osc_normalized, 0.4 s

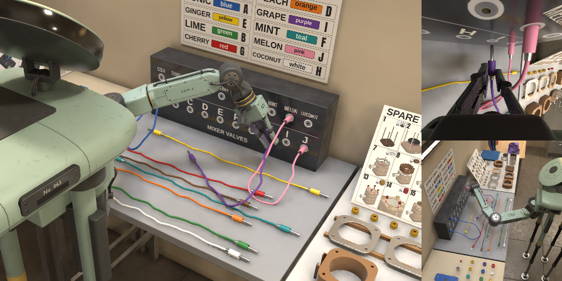R 826 -191 112, 24 -50 -83, 0 -85 52, 14. Base. Camera -423 -712 923, 73 43 -52, 53 -85 4

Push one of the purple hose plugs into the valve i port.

[0.018, -0.084, -0.136, -0.050, -0.002, -0.001, 1.00, 0.000, 0.000, 0.000]
